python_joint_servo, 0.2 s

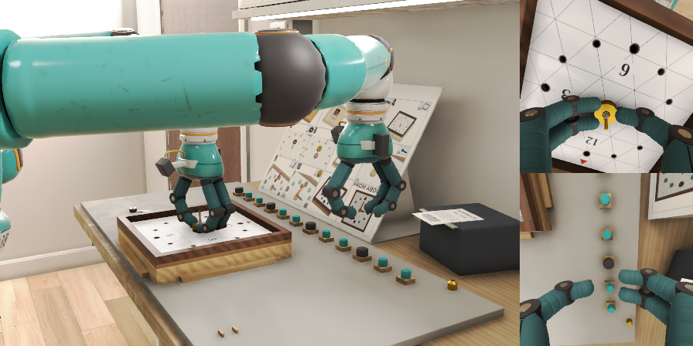R joints 109 51 -71 67 91 -91 41, 636 -182 83, 1 1 -100, 100 -1 1, 26, tips 0 -22 130, 12 21 131, -12 21 131. L joints 118 40 -85 103 -85 80 -163, 438 -9 44, -2 -1 -100, -33 94 0, 16, tips 0 18 129, 12 -14 130, -12 -15 130. Torso joints 379. Base. Camera 121 -825 337, 46 86 -22, 88 -47 -1
right.servo_j([1.905, 0.890, -1.243, 1.172, 1.587, -1.593, 0.712])
right.gripper.move(0.026)
right.move_thumb(0.000, -0.022, 0.130)
right.move_index(0.012, 0.021, 0.131)
right.move_middle(-0.012, 0.021, 0.131)
left.servo_j([2.053, 0.698, -1.482, 1.805, -1.486, 1.388, -2.838])
left.gripper.move(0.016)
left.move_thumb(0.000, 0.018, 0.129)
left.move_index(0.012, -0.014, 0.130)
left.move_middle(-0.012, -0.015, 0.130)
torso.move(0.379)
base.move(0.000, 0.000, 0.000)

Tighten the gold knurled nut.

right.gripper.move(0.027)
right.move_index(0.012, 0.022, 0.131)
right.move_middle(-0.012, 0.022, 0.131)
left.servo_j([2.053, 0.698, -1.482, 1.804, -1.485, 1.388, -2.843])
left.gripper.move(0.000)
left.move_thumb(0.000, 0.013, 0.127)
left.move_index(0.012, -0.010, 0.129)
left.move_middle(-0.012, -0.011, 0.128)
